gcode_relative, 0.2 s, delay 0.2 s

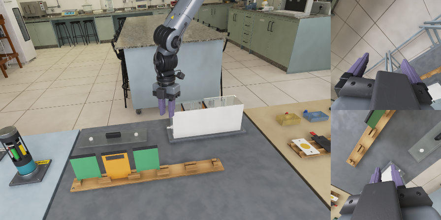R 232 -687 994, 7 2 -100, 24 -97 0, 30. L 568 -7 1131, 0 0 -100, 0 -100 0, 94. Base. Camera 708 -177 1415, -58 -64 -50, -71 70 -7

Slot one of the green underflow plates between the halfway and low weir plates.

T1 G91 G1 X26.0 Y6.1 Z0.0 A0.2 B-1.0 C-8.2 S30.3
